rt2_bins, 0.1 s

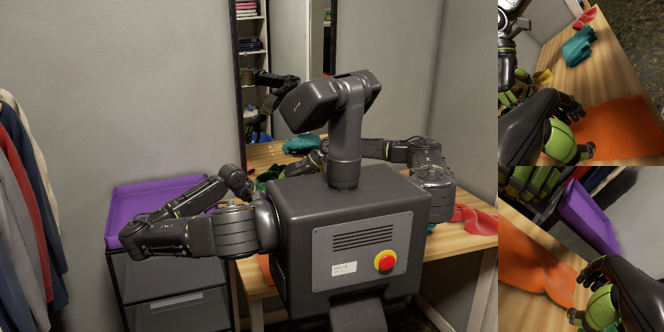R 575 -76 937, 22 10 -97, 21 97 15, 42, tips 15 19 124, 21 75 125, 4 76 125, -13 76 122, -27 78 109. L 382 64 935, 0 0 -100, -29 96 0, 42, tips 15 -18 124, 21 -75 126, 4 -76 126, -13 -76 122, -27 -78 109. Base. Camera -597 308 1580, 90 -18 -40, -22 -97 -6

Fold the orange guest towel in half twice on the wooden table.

0 131 134 126 127 126 127 144 128 128 128 128 128 128 128 128 128 128 128 128 128 128 128 119 128 124 128 128 118 141 128 128 128 128 128 128 128 128 128 128 128 128 128 128 128 128 128 128
